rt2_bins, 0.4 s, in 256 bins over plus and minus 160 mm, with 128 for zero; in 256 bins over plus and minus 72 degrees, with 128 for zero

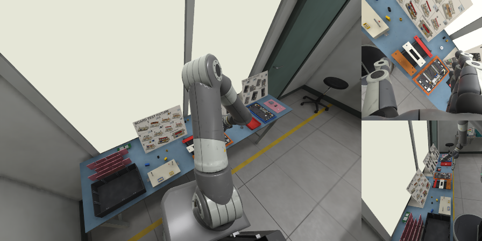R 492 -219 317, 43 31 -85, 83 -51 24, 152, tips 0 -92 176, 30 90 178, 0 90 178, -30 90 178. Base. Camera 15 134 1059, 62 -19 -76, -29 -96 0

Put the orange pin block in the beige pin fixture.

0 122 139 81 117 138 143 0 128 128 128 128 128 128 128 128 128 128 128 128 128 128 128
